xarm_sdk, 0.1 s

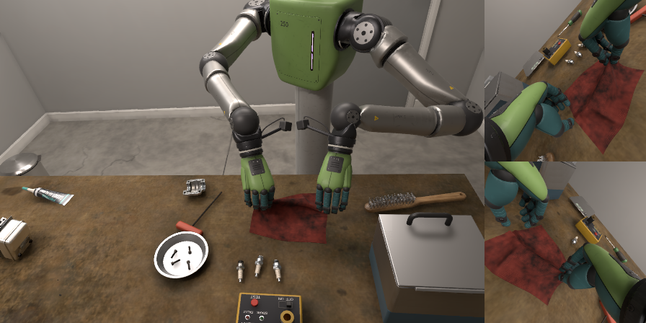R 589 251 975, 0 -1 -100, 56 83 -1, 0, tips 15 40 125, 20 53 126, 4 50 126, -13 47 121, -28 49 109. L 492 369 974, 0 0 -100, -94 -35 0, 25, tips 14 -26 124, 22 -67 126, 4 -66 125, -13 -66 122, -28 -68 109. Camera 1015 664 1611, -51 -58 -64, -69 72 -10
right.set_servo_cartesian([589.4, 251.0, 974.7, -179.5, 0.0, 146.2])
right.set_gripper_position(0)
right.move_thumb(14.6, 40.4, 125.0)
right.move_index(20.3, 52.6, 126.3)
right.move_middle(4.0, 50.1, 125.5)
right.move_ring(-12.5, 47.1, 121.2)
right.move_little(-27.7, 48.6, 109.5)
left.set_servo_cartesian([491.8, 368.6, 974.5, -179.8, -0.2, -69.5])
left.set_gripper_position(223)
left.move_thumb(14.3, -26.3, 124.0)
left.move_index(21.7, -67.1, 125.9)
left.move_middle(4.1, -66.0, 125.1)
left.move_ring(-12.5, -66.4, 121.9)
left.move_little(-28.0, -67.6, 109.5)

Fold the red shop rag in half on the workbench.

right.move_thumb(17.0, 60.3, 117.3)
right.move_index(20.2, 39.8, 121.1)
right.move_middle(4.9, 45.0, 123.2)
right.move_ring(-12.5, 46.9, 121.1)
right.move_little(-27.7, 48.5, 109.5)
left.set_gripper_position(244)
left.move_thumb(14.3, -25.5, 123.7)
left.move_index(21.3, -68.5, 125.9)
left.move_middle(4.1, -66.7, 125.1)
left.move_ring(-12.5, -68.3, 121.9)
left.move_little(-27.4, -70.2, 109.5)
